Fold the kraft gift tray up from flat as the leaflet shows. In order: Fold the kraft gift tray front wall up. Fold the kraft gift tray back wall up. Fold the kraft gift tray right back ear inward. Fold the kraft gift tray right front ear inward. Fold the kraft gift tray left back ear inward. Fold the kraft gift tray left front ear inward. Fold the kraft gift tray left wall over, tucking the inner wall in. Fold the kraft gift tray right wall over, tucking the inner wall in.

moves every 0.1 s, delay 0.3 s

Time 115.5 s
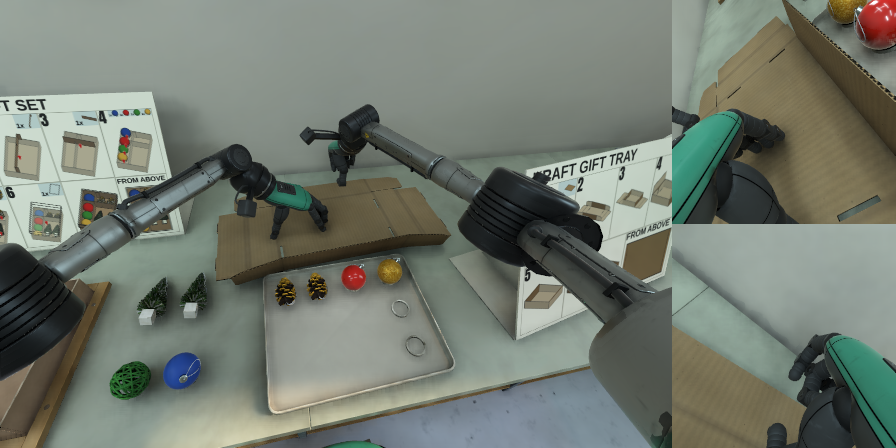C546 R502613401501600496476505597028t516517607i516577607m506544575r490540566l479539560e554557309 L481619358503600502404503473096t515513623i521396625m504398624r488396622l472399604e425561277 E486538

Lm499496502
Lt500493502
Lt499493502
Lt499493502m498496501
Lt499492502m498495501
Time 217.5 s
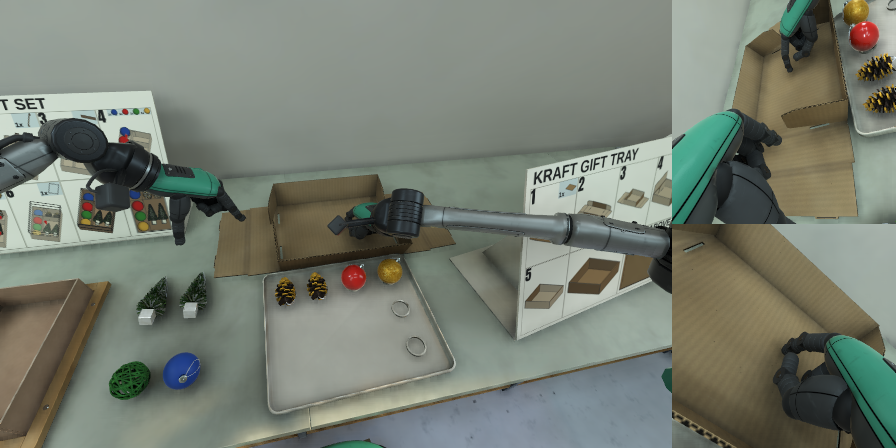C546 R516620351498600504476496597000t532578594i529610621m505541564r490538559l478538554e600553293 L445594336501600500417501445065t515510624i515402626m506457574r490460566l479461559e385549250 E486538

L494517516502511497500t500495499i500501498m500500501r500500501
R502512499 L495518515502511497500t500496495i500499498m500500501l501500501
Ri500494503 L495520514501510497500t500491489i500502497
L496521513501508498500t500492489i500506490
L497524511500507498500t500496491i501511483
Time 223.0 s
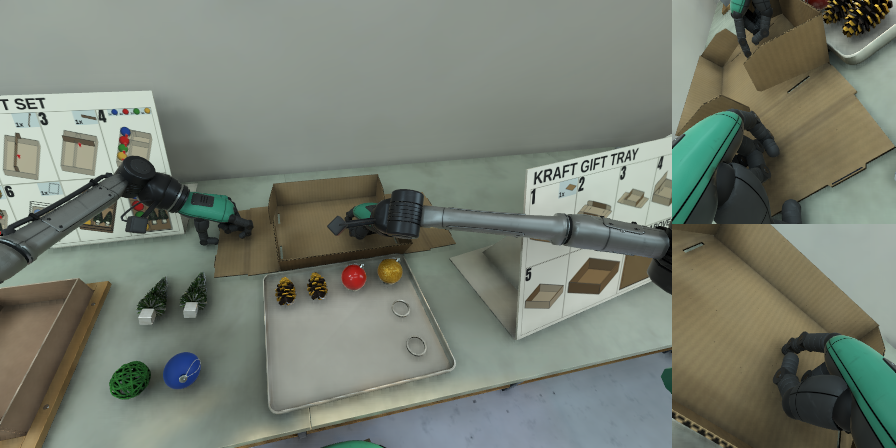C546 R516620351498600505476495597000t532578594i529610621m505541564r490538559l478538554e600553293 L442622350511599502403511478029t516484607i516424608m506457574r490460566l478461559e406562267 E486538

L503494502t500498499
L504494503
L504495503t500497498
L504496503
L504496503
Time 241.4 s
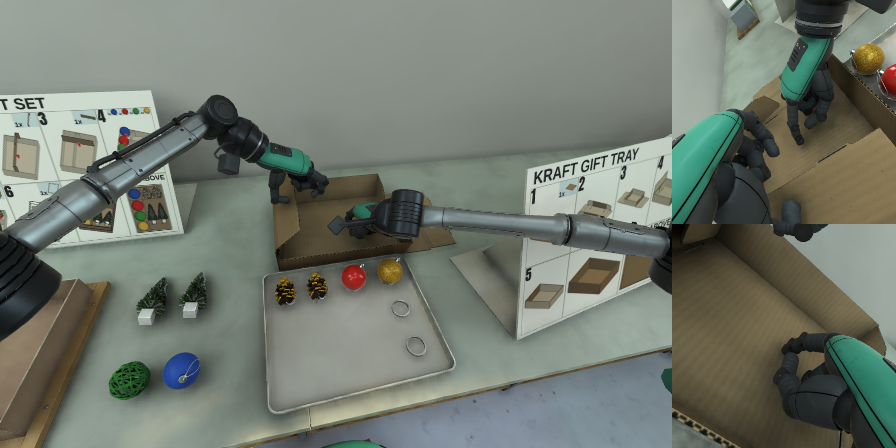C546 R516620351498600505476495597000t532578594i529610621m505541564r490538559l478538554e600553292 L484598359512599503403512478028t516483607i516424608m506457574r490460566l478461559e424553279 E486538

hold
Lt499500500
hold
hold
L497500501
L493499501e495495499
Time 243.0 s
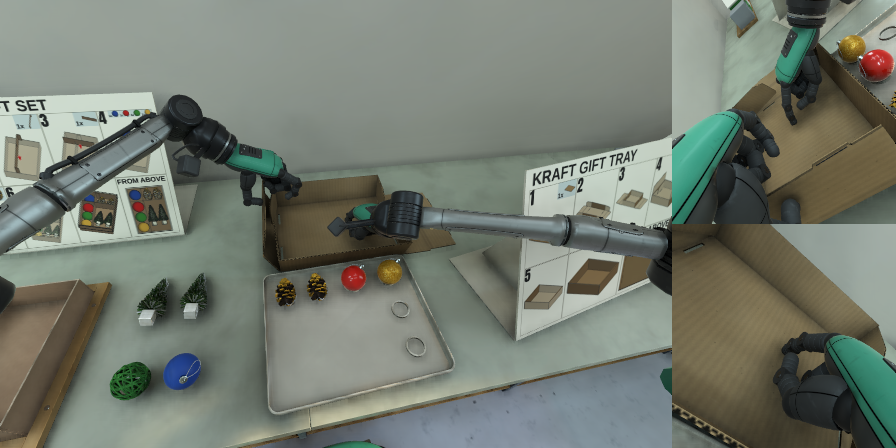C546 R516621351498600505476495597000t532578594i529610621m505541564r490538559l478538554e600554293 L467597356512599502403512479028t516483606i516424608m506457574r490460566l478461559e412554274 E486538

L478490498
L479488498
L478492497
L477498496
L476502495499500501500
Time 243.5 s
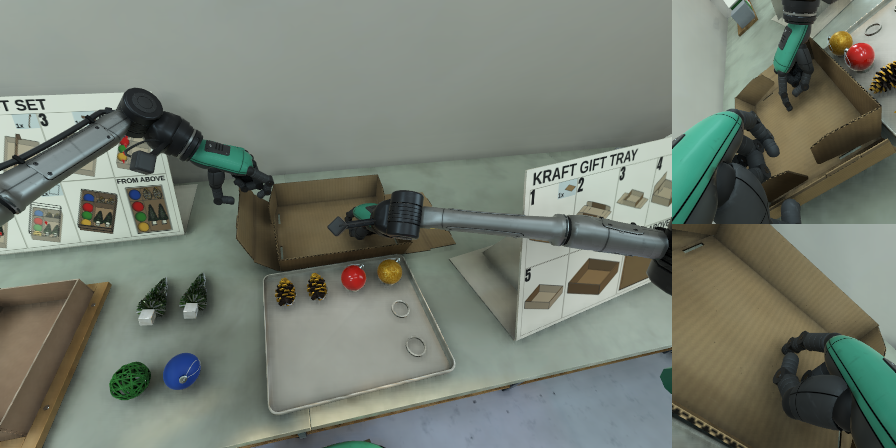C546 R516621351498600505476495597000t532578594i529610621m505541564r490538559l478538554e600554292 L454593353512599503403512479028t516483606i516424608m506457574r490460566l478461559e405552270 E486538

Ri500488504 L476502494
L477501493
L480500494500500501500
L485500497
Ri500487504 L491500499
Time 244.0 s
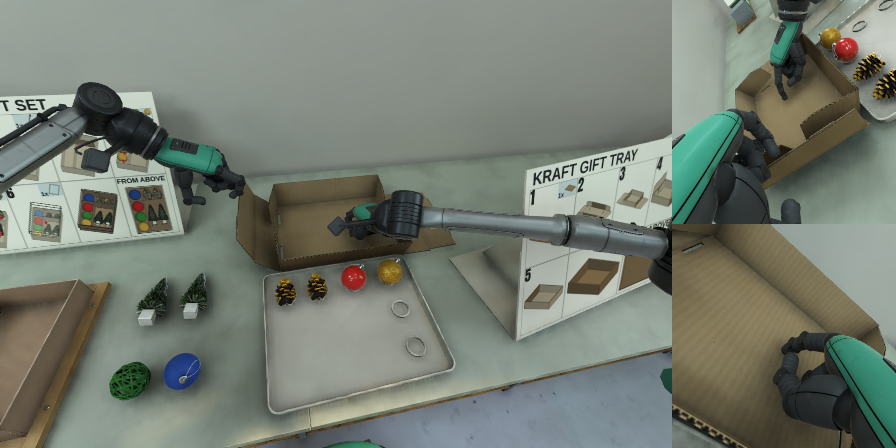C546 R516621351498600505476495597000t532578594i529610621m505541564r490538559l478538554e600554292 L442592349511599502403511479028t516483606i516424608m506457574r490460566l478461559e399552265 E486538

L496501500499500500500
hold
hold
hold
Lt501501501i500499502m500500501
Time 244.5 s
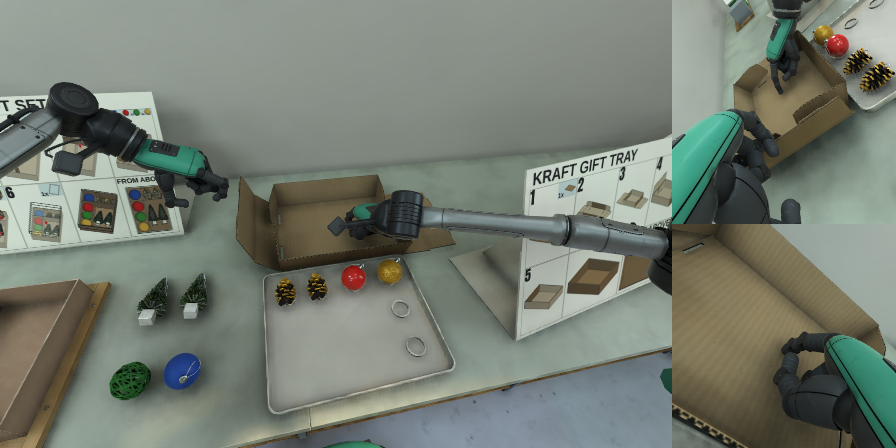C546 R516621351498600505476495597000t532578594i529610621m505541564r490538559l478538554e600554293 L437592347510599502403511479028t516483606i516424608m506457574r490460566l478461559e397552263 E486538

Lt502505508i500493510m499499511r500501505l501500501
Lt503513515i502482516m498488532r499499525l502503513
Lt498523515i503477513m498459546r497473550l499491538
Lt499523508i504484506m499446537r498442548l493459546
Lt498514501i504494501m500456516r499442527l492435527
Lt499506499i502496499m500474502r500460505l494448504
Lm500488499r500483498l499474493
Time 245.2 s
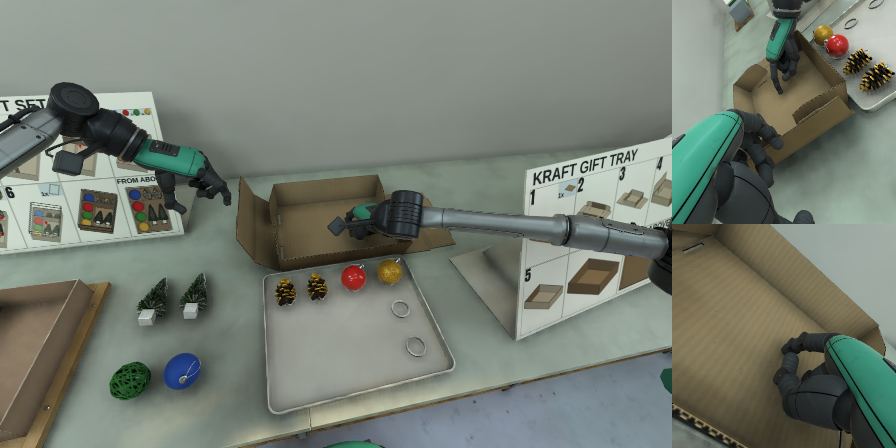C546 R516621351498600505476495597000t532578594i529610621m505541564r490538559l478538554e600554293 L437592347510599502403511479071t517502624i518400625m504432618r488448608l479460589e397552263 E486538

Lt499502500m500494500r500492499l500492496
Lr500497499
hold
L499501502t500498501i500502501m500502500r500502500l500499500
hold
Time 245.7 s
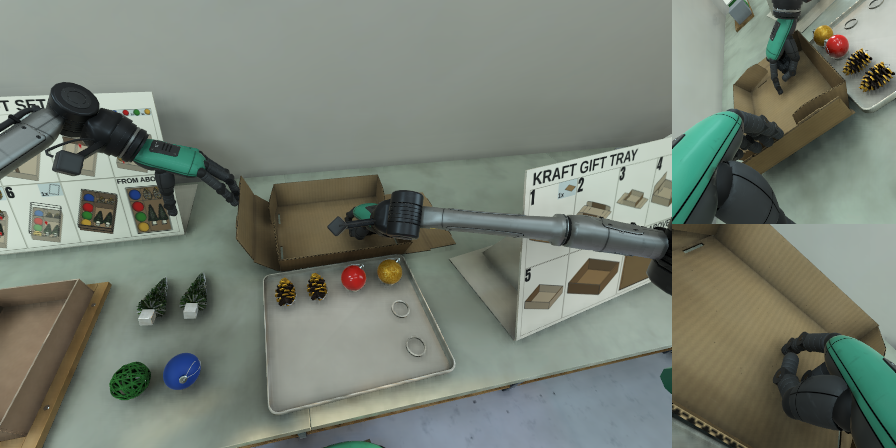C546 R516621351498600505476495597000t532578594i529610621m505541564r490538559l478538554e600554293 L437592347510599502403511479096t515513623i521395624m504394625r488393622l472398604e397552263 E486538

L499501502t500496501i500507501m500502500r500503500l500502501
Ri499488503 L498501502t500495501i500507501m500505500r500505500l500502501
L498502501t500491501i500507500m500508500r500507500l500504502
L498503501t500492500i500505500m500512500r500511500l501506503
L498505501t500494500i500506500m500512500r500512500
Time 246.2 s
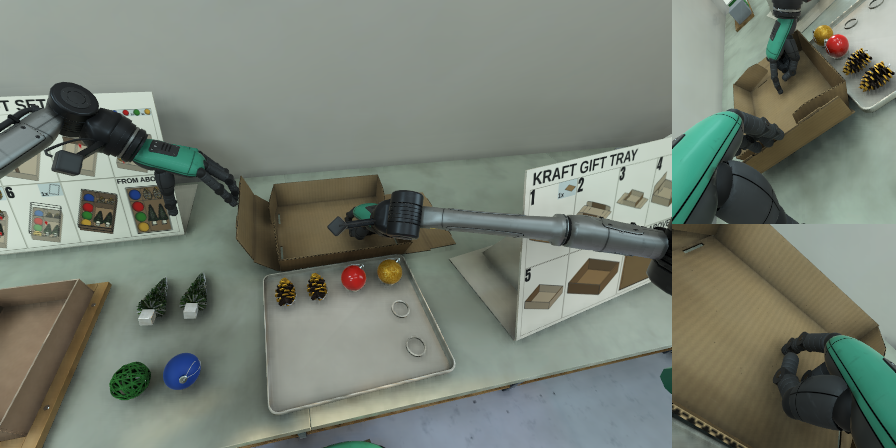C546 R516621351498600505476495597000t532578594i529610621m505541564r490538559l478538554e600554293 L437592347510599502403511479096t515509624i521400625m504396625r488396622l472398603e397552263 E486538

Ri500487504 L499505501t500492500i500505500m500511500r500511500l500505502
L500506502i500507500m500506500r500505500l500506503
L503509502t500490500i500510500m500505500r500505500l500509503e500500500
L505513502t500490500i500506500m500505500r500505500l500511502
L508515504500500499500t500497500i500505500m500505500l500507501
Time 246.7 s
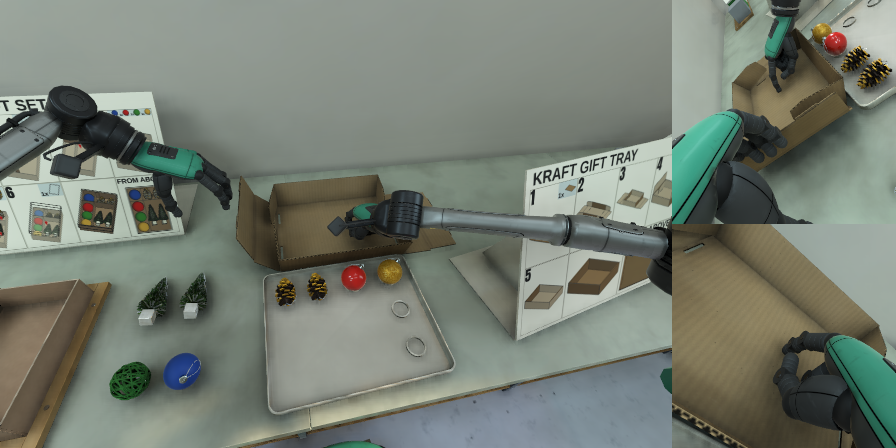C546 R516621351498600505476495597000t532578594i528610621m505541564r490538559l478538554e600554293 L436593347510599502403511479070t515497625i521410625m504413625r488413622l472405607e397553263 E486538

L511514506t500497500i501504500m500505500r500505500l500504500
L513507506500500499500t500501500i501500500m500501500l500502500
L515501505500500499500t500489499i500505500m500502500
L517497505500500499500t501476496i499512499m500506499
L517496505500500499500t502467492i499518497m500509498
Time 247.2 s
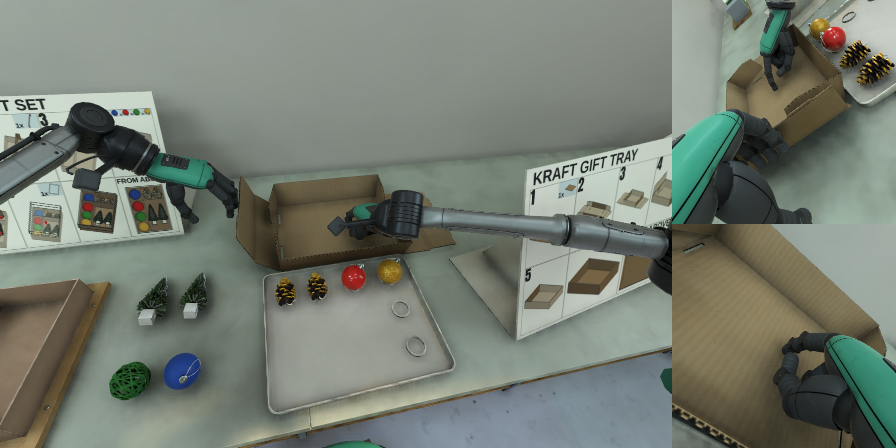C546 R516621351498600505476495597000t532578594i528610621m505541564r490538559l478538554e600554293 L440599348511599502403512479053t515488625i521420625m504420625r488419622l472417610e399554264 E486538

L517496506500500499500t500508501i500497500m500498500
L516496506500500499500
L516496506501500498500m500492502
L516496505
Ri501487504 L515498504500500499500m500497501
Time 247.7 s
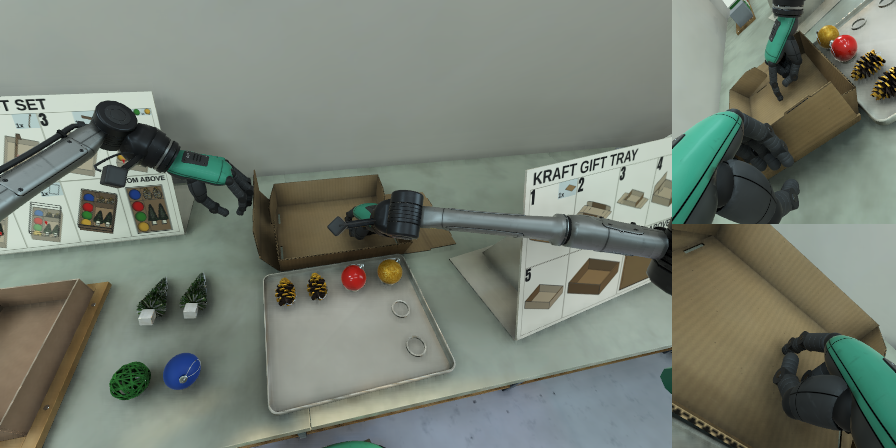C546 R516621351498600505476495597000t532578594i529610621m505541564r490538559l478538554e600554293 L449597350513599502403514479030t516471623i521428625m504425625r488421622l472418610e402555267 E486538

L515500505500500499500e505498505
L516502505m499498500
L516502505500500499500
L517503504m500499499
L517504504
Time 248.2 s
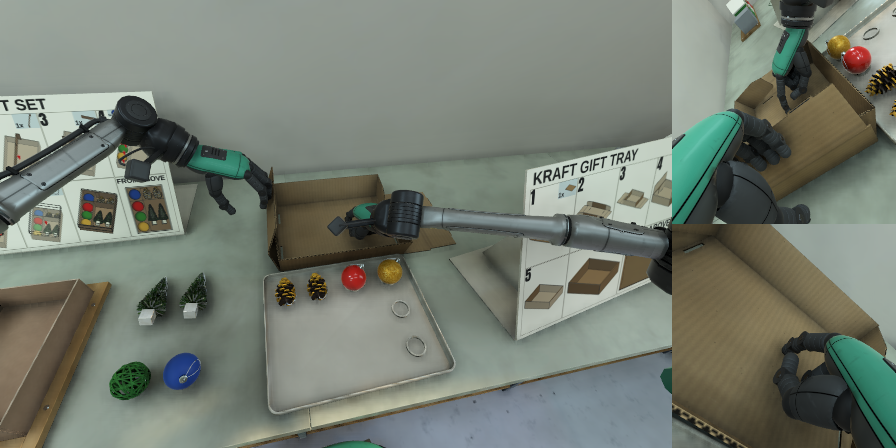C546 R516621351498600505476495597000t532578594i529610621m505541564r490538559l478538554e600554293 L458595352516599504404516479049t515485625i521421625m504420626r488421622l472418610e405554270 E486538

Ri500487504 L516506504
L516508504m500499500
L513510504
L509512504
L505510503m500500501
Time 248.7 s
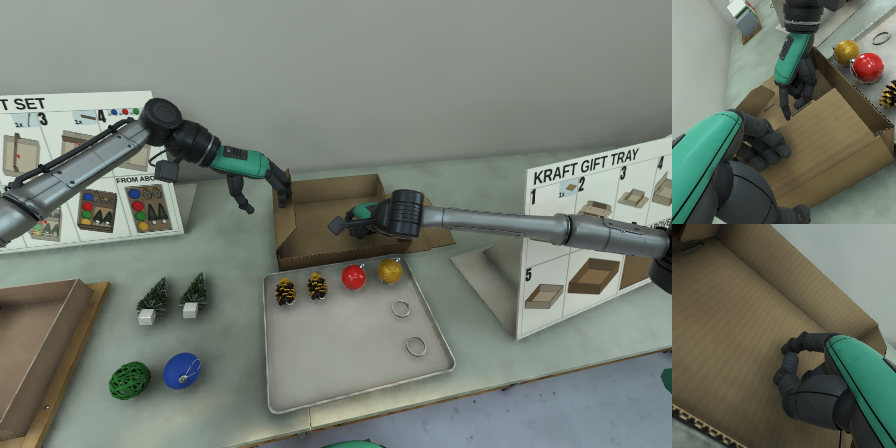C546 R516620351498600505476495597000t532578594i529610621m505541564r490538559l478538554e600553292 L466596353516599504404517479049t515485625i521421625m504420625r488421622l472418610e409555272 E486538

L502508503i500497501
L501507502
Li500496500
hold
Li501495500
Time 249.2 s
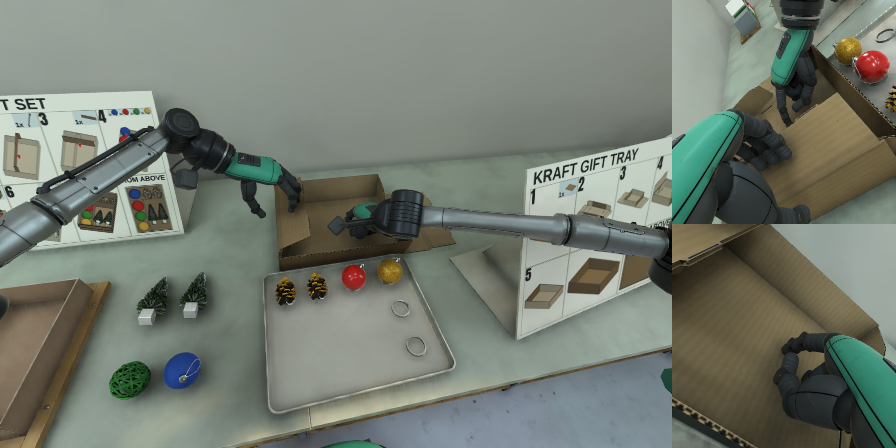C546 R516620351498600505476495597000t532578594i529610621m505541564r490538559l478538554e600553293 L470600355517598504404517479048t515485625i521424625m504421625r488421622l472418610e412557273 E486538

hold
hold
L500505502499500500500t500499500i500498501m500501500r500501500l500501500
L499506502t500498500i500501501m500502500r500502500
Ri499486504 L500508502500500500500t500494499i500503500l500502500
L501509502t501487498i499507499m500504499r500502500l500502500
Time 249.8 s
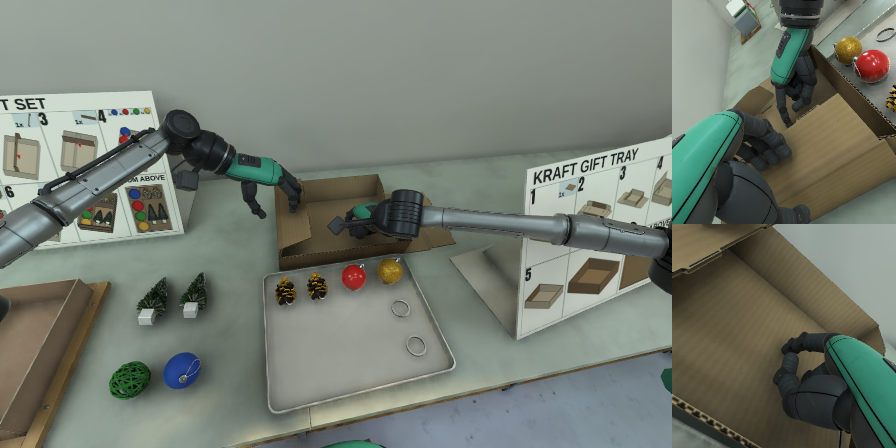C546 R516620351498600505476495597000t532578594i529610621m505541564r490538559l478538554e600553293 L470600355517598504404518479049t515485625i521422625m504421625r488421622l472418610e412557273 E486538

L502511502t501481496i499510498m500505499
L502511502t500489498i500508499r500502500l500502500
L501512502t499509502i500500501m500500501
L499512502t499512503i500499501m500499501r500502500l500503500
L499513502t499512502i500498501
